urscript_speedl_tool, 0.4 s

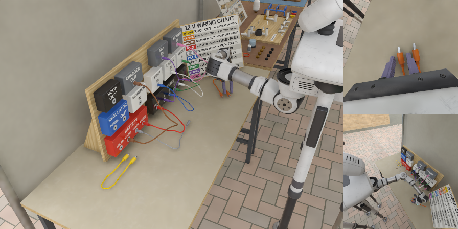R 287 1027 1536, 8 88 -47, -99 0 -16, 30. Base. Camera 1051, -3 61 79, 100 4 0

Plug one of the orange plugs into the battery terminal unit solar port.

speedl(in_tool([-0.004, 0.000, 0.006, 0.00, 0.00, 0.00]), a=5)
rq_move(186)
set_base([0.000, 0.000, 0.000])
